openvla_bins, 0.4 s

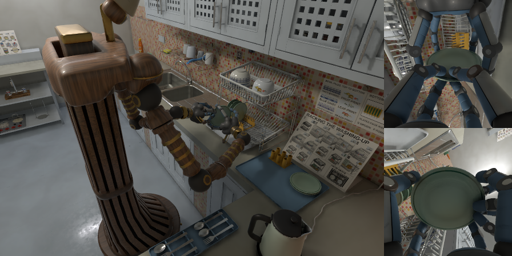R 192 -78 1564, -37 -50 78, -32 -72 -62, 153, tips 0 -87 179, 86 0 179, 0 86 179, -86 -1 179. L 132 -98 1527, 80 -3 60, 14 98 -14, 15, tips 0 17 180, 19 0 179, 0 -18 179, -19 0 179. Base. Camera 980, 0 -84 -54

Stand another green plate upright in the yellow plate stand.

128 128 128 130 128 128 180 128 128 128 128 128 128 128 128 128 128 128 128 128 128 128 128 128 128 10 128 130 128 125 128 128 128 131 128 133 128 128 128 128 128
